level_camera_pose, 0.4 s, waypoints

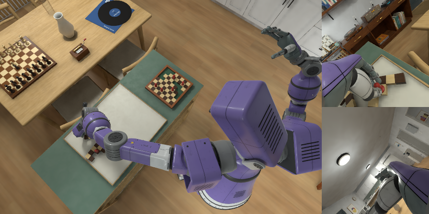R 456 588 498, -97 -16 -17, -13 -24 96, 96, tips 15 -12 123, 21 106 124, 4 106 125, -13 107 122. L -435 1084 241, 0 100 0, 81 0 59, 8, tips 15 -35 124, 24 -58 126, 6 -57 125, -10 -38 58. Base. Camera 1134, 2 94 35, 100 -2 0
R614647375403484483487476596096t500500500i500500500m500500500r500500500 L391771310500600500581500559008t500500500i500500500m500500500r500500500 B500500500

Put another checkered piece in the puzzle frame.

R614647374403483483487476596096 L391769310500600500581500559000t501491498i499504498m500504499
